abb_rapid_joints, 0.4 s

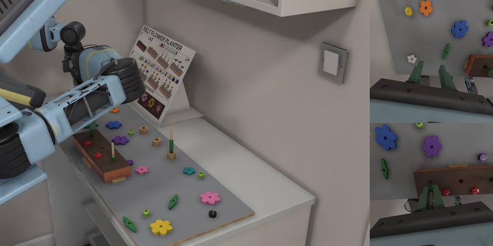R joints 133 -2 -101 84 -76 80 -97, 461 87 95, 0 0 -100, 0 -100 0, 11. L joints 130 51 -94 99 97 -93 28, 530 286 132, 0 0 -100, -34 -94 0, 40. Torso joints 356. Base. Camera -214 -1161 784, 59 68 -44, 76 -65 1
T_ROB_R: MoveAbsJ [132.8,-2.0,-101.3,84.0,-76.4,80.0,-96.5], vmax, fine, tool0;
T_ROB_R: g_MoveTo 10.6;
T_ROB_L: MoveAbsJ [130.0,51.3,-93.6,99.1,96.5,-92.7,27.7], vmax, fine, tool0;
T_ROB_L: g_MoveTo 39.6;
Set_torso [355.6];
Set_base [0.0,0.0,0.0];

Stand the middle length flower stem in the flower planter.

T_ROB_R: MoveAbsJ [132.3,-2.0,-101.7,84.0,-76.9,79.6,-96.5], vmax, fine, tool0;
T_ROB_R: g_MoveTo 0.0;
Set_base [-0.1,0.1,0.0];
